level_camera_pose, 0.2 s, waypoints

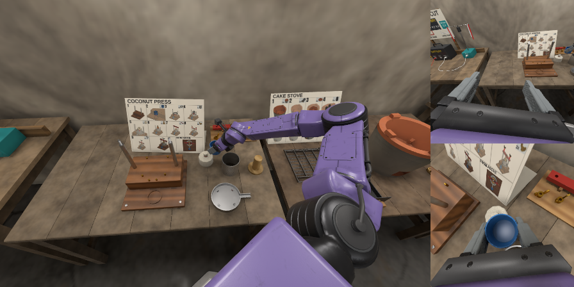R -2 640 563, -45 82 36, 63 0 78, 58. L -520 377 -111, -19 32 93, 95 29 9, 94. Base. Head -38 47. Camera 774, 0 74 68, 100 0 0
R499660391455582536563500578058 L370594222481532593595529509094 B500500500 E500500

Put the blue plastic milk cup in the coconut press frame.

R485660378458582540570501571048 E501500
